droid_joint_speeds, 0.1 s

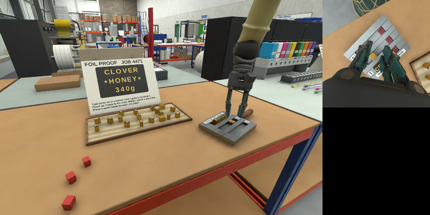R joints 144 24 -24 124 9 -31 16, 476 -443 940, -17 28 -95, 85 53 1, 30. Torso joints 706. Base. Camera 225 105 1210, 72 -55 -43, -61 -80 0

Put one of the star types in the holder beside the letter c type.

[-0.04, 0.04, 0.05, -0.12, -0.30, -0.29, -0.33, 0.73, 0.000, 0.000, 0.000, 0.00]
